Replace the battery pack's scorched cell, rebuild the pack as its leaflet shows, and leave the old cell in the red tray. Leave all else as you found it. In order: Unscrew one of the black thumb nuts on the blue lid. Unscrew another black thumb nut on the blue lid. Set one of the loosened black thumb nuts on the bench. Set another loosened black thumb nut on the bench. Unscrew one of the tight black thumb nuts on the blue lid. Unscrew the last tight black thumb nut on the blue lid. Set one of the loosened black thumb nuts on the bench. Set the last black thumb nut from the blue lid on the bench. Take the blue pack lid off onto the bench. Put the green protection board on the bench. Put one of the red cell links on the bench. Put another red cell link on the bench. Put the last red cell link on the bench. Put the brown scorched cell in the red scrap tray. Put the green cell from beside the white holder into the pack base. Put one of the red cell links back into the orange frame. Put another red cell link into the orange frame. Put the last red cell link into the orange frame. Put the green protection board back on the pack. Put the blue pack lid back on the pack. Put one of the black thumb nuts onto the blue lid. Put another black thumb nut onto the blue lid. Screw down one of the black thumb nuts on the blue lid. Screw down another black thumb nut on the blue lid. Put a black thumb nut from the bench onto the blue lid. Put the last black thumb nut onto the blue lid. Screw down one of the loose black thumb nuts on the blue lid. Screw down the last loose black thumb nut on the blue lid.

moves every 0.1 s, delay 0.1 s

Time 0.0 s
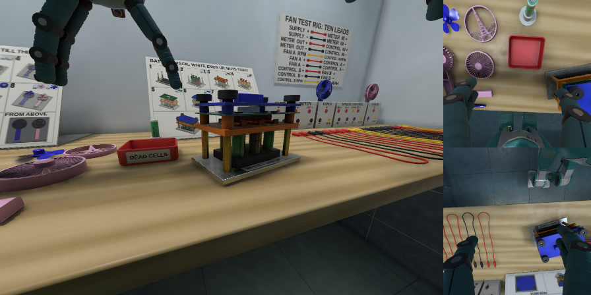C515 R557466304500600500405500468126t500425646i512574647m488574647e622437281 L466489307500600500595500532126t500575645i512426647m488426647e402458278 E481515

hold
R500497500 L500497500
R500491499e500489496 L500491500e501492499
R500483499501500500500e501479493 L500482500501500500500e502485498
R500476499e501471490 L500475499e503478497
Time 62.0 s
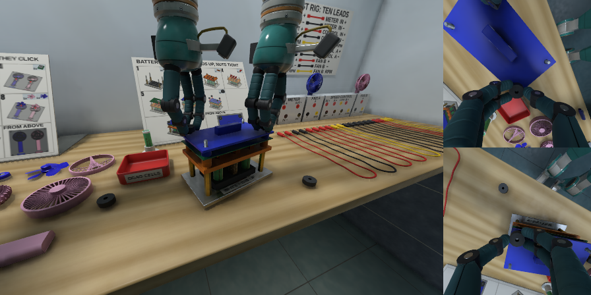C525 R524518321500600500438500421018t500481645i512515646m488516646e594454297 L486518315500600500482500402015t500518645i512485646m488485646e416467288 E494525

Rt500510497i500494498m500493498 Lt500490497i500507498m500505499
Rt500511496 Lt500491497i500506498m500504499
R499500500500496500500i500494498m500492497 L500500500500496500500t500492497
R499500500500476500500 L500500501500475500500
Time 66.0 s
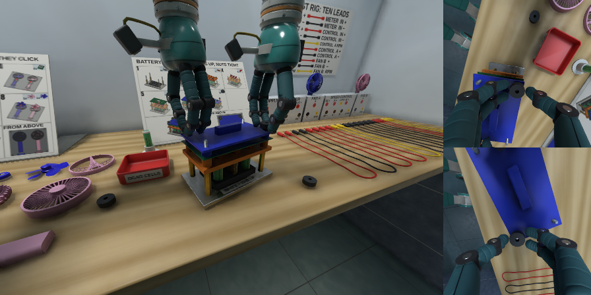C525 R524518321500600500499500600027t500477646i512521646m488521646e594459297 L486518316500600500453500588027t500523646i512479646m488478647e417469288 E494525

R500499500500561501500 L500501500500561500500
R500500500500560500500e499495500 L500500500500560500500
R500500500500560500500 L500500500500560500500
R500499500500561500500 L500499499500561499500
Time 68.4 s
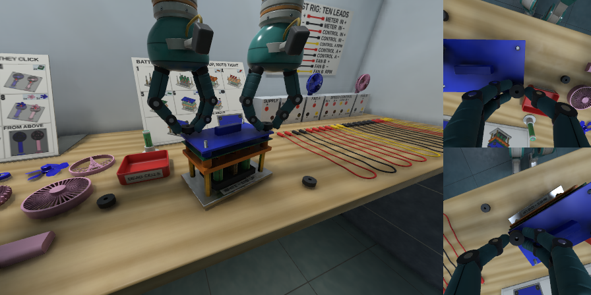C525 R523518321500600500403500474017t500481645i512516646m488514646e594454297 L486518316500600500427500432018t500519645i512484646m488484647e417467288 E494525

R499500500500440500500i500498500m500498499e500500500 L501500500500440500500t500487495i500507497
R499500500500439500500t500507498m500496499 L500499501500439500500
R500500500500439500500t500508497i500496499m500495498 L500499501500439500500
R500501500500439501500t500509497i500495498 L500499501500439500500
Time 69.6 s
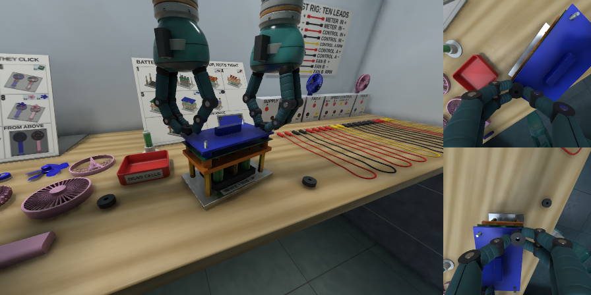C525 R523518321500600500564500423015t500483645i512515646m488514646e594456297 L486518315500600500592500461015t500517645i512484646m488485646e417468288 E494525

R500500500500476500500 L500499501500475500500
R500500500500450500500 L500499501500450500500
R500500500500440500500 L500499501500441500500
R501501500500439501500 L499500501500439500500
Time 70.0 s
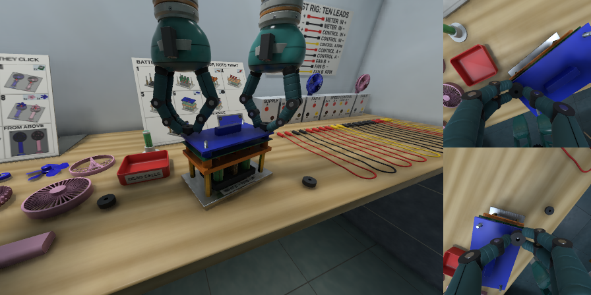C525 R523518321500600500592500460015t500483645i512516646m488515646e594458297 L486518316500600500600500507015t500517645i512484646m488485646e417469288 E494525

R501500500500440501500e503500499 L499500500500439500500
R501500500501439500500 L499500500500439501500e500498501
R500500500501439500500 L499500499499439500500
R500500501500439500500 L499500499499439500500
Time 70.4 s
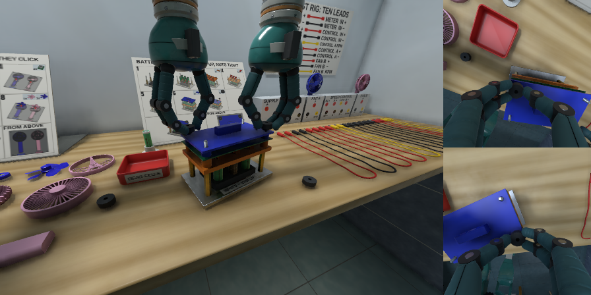C525 R523518320500600500588500547015t500482645i512515645m488514645e595458297 L486518316500600500557500582015t500517645i512484646m488485646e417468288 E494525

R500500501500440500500 L500500499499440500500
R500500501500439500500 L500500499500439500500
R500500501500439500500e499499500 L500500499500440500500
R499500501500439500500 L501499499499439500500
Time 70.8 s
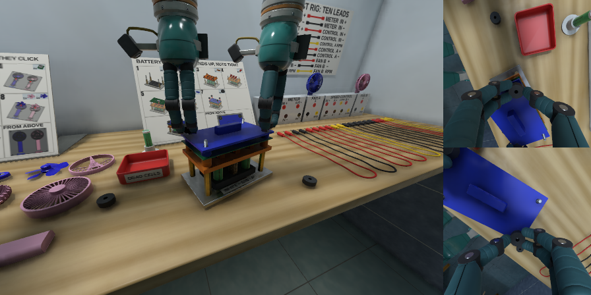C525 R524518320500600500518500598015t500482645i512515645m488514645e594459297 L486518316500600501471500596015t500517645i512484646m488485646e417469288 E494525

R499500501500440501500 L501499499499440500500
R499500501500439501500 L502499499500439500500
R499500501500439500500 L502499499500440500500
R499500501500443500500t500508498i500496499m500495499 L502499499500444499500t500492497i500505498m500505498
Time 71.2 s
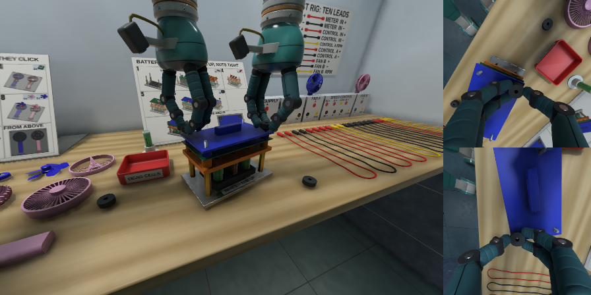C525 R524518321500600500435500576015t500482645i512515645m488514645e595460297 L486518316500600500407500537015t500517645i512484646m488485646e417470288 E494525

R499501501500464500500t500503500i500499500m500498500 L502499500500464499500t500497499i500502499m500502499
R499501501500487501500t500499500i500501500m500501500 L502499500500486500500t500501500i500499500m500499500
Rt500498500i500502500m500502500 Lt500502500i500497500m500497500
R499501500500500500500t500498499i500503500m500503500 Lt500502500i500496500m500496500
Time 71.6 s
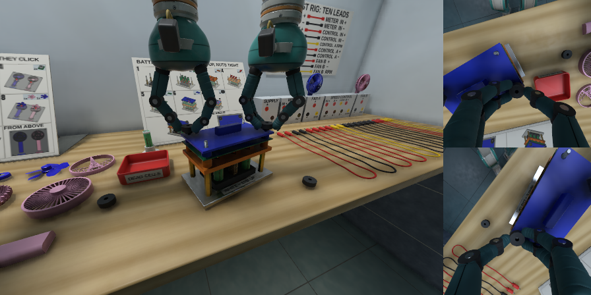C525 R524518321500600500409500541018t500480645i512516646m488514646e595461297 L486518316500600500400500494018t500519646i512484646m488484646e418470288 E494525

Rm500503500 Lt500502499i500496500m500496500
Li500498500
Rt500499500
R500500500500504500500e500496500 L500500500500504500500
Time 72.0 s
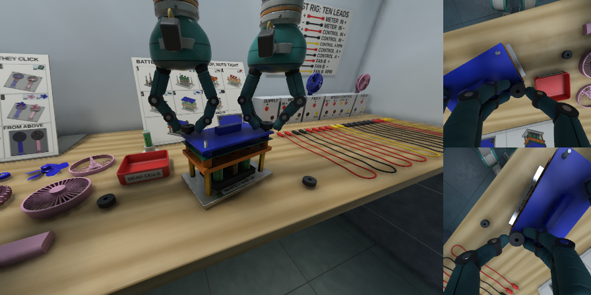C525 R523518321500600500409500541022t500478645i512518646m488517645e594461297 L486518316500600500400500494024t500522645i512480646m488480646e418470288 E494525

R500499500500525500500e502495499 L500500500500525500500
R500499500500547500500t500501500i500501500m500502500 L499500500500547500500
R500500500500558500500t500501500 L499500500500558500500
R500501500500560500500i500501500 L500501500500561500500
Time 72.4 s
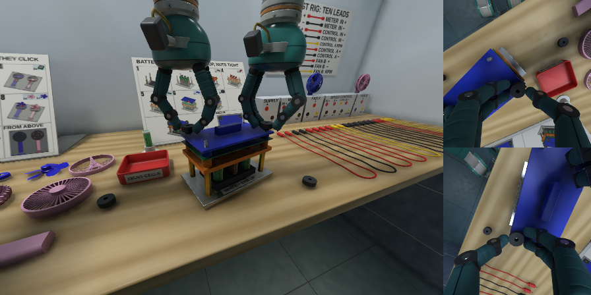C525 R523518321500600500437500578024t500478645i512519646m488518645e594460297 L486518316500600500408500539025t500522645i512480646m488480646e417470288 E494525

R500500500500560500500 L500500500500560500500m500499500
R500500500500561500500e500496500 L500500500500560500500t500501501i500499501
R500500500500560500500 L500501500500560500500i500498501m500498501
R500500500500560500500 L500501500500560500500
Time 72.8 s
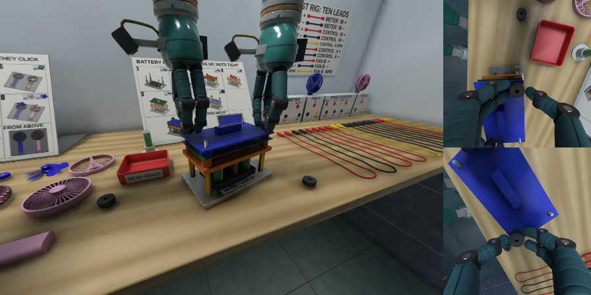C525 R523518321500600500521500598024t500478645i512519646m488519646e594459297 L486517316500600500473500596026t500523645i512480646m488479646e417469288 E494525

R500499501500560500500i500501500 L500500500500560500500m500499500
R500500501500560500500t500499500i500502500m500501500e501496499 L500500500500560500500
R500500500500560500500m500502501 L500500500500560500500
R500500499500560500500 L500500500500560500500
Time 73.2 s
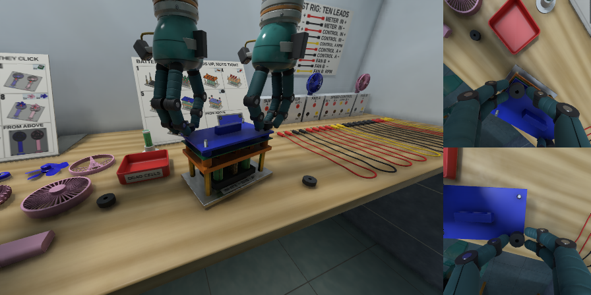C525 R523518321500600500589500545025t500478645i512520646m488520646e594458297 L486518316500600500558500581027t500523646i512479646m488478646e417468288 E494525

R500501499500561500500t500499501i500501501 L500500500500560500500
R500500500500560500500 L500499500500560500500
R500500500500560500500m500501500e499495500 L499500500500560500500
R500499500500560500500 L500500500500560500500
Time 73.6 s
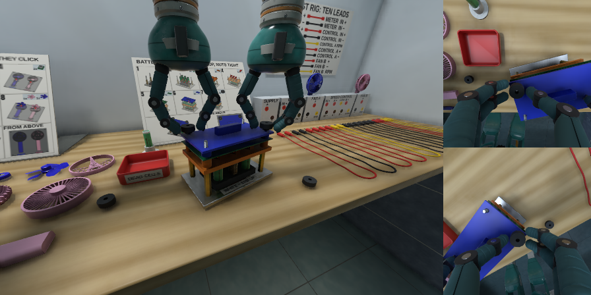C525 R523518321500600500591500459028t500477646i512522647m488521646e594457297 L486518316500600500600500506027t500523646i512479646m488478646e417468288 E494525

R500499500500560500500 L500500500500560499500
R500499500500560500500t500505500i500496500m500496500 L501500500500561499500t500495500i500504500m500504500
R500500500499560500500t500506500i500495500m500495500 L500500500500560500500i500505500
R500500500499557500500t500506500i500495500e499495500 L500500500500557500500t500494500m500504500
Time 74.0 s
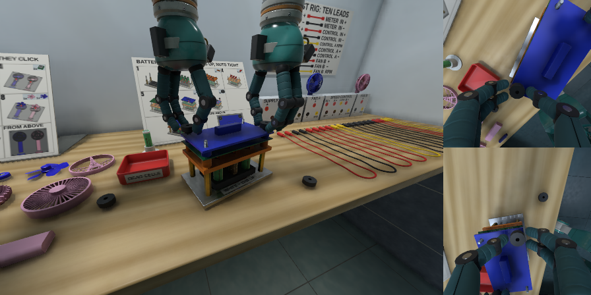C525 R523518321500600500526500403024t500479646i512520647m488520646e594456297 L486518316500600500567500426024t500521646i512480647m488480646e417467288 E494525

R500500500500535500500t500501500i500495500m500495500 L500500500500535500500t500499500i500505500m500504500
R500501500500509500500t500503499i500498500m500499500 L499500500500509500500m500504500
R500501500500478500500t500508497i500495498m500497499 L499500500500477500500t500495498i500502499m500502499
R500501500500453500500t500512495i500493497m500494497 L499500500500453500500t500489496i500504498m500504498
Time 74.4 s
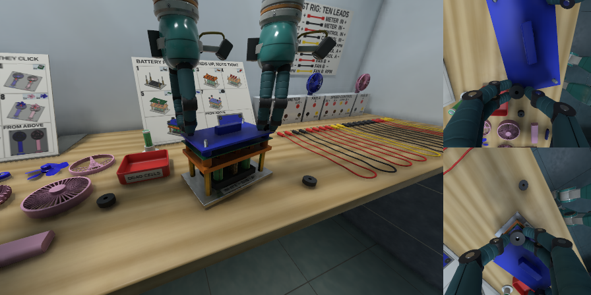C525 R523518321499600500489500401019t500481646i512517647m488516647e594455297 L486517316500600500536500407019t500521646i512484647m488484647e417467288 E494525

R500500500500441500500t500507498i500495498m500497499 L499500500500442500500t500485494i500507497m500507497
R500500500500439500500t500507498i500494498m500497499 L500499500500439500500
R501500500500440500500t500508497i500493497m500496499e502500499 L500499500500440500500t500487495i500507497
R501500500501440500500t500510496i500492497m500495498 L499500500500440500500m500508497
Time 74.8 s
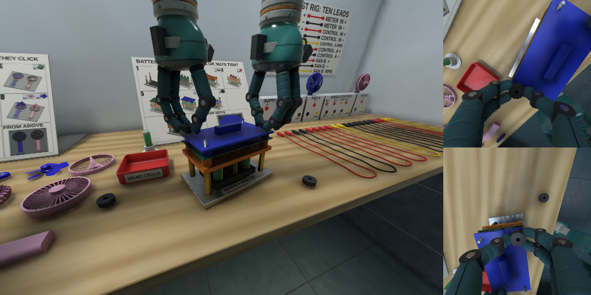C525 R523518321500600499567500426017t500483645i512517647m488515646e594456297 L486518316501600500594500466017t500518645i512485646m488484646e417468288 E494525

R501500500501440500500t500511496i500492497m500494498 L499500500500440500500
R501500500500440500500 L500500500499439500500i500507498
R501500500500440500500i500492497 L500500500499439500500
R501499500500439500500 L500500499500439500500
